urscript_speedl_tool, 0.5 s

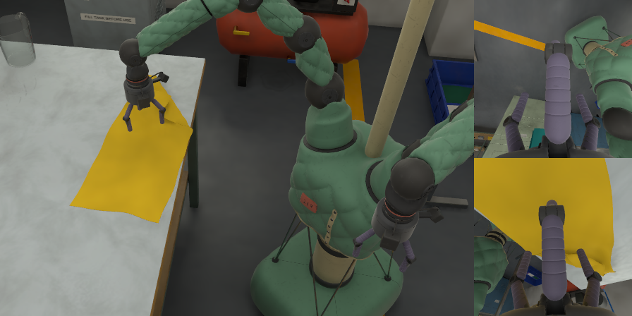R -237 1135 1190, 4 100 -4, -98 4 17, 100. L 350 981 640, 0 100 0, -64 0 77, 102. Camera 2027, 3 73 68, 100 -4 0

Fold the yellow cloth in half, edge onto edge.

speedl(in_tool([0.009, 0.003, 0.126, -0.03, -0.03, -0.05]), a=5) # right
rq_move(6) # right
speedl(in_tool([0.000, 0.000, 0.000, 0.00, 0.00, 0.00]), a=5) # left
rq_move(0) # left
